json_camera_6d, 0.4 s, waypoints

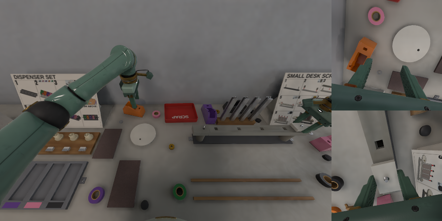R 633 73 515, 0 68 73, 0 -73 68, 41. L -151 -46 554, 0 68 73, 0 73 -68, 57. Base. Head 0 47. Camera 548, 0 -68 -73
{"right": {"position": [0.633, 0.073, 0.515], "rotation": [-1.000, 0.001, -0.005, -0.004, -0.731, 0.682], "gripper": 0.041}, "left": {"position": [-0.151, -0.046, 0.554], "rotation": [1.000, -0.003, 0.004, 0.005, 0.730, -0.683], "gripper": 0.057}, "base": [0.000, 0.000, 0.000], "head": [0.001, 0.821]}

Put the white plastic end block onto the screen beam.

{"right": {"position": [0.633, 0.079, 0.521], "rotation": [-1.000, 0.001, -0.005, -0.004, -0.732, 0.682], "gripper": 0.031}, "left": {"position": [-0.151, -0.046, 0.554], "rotation": [1.000, -0.003, 0.004, 0.005, 0.730, -0.683], "gripper": 0.057}, "base": [0.000, 0.000, 0.000], "head": [0.000, 0.820]}
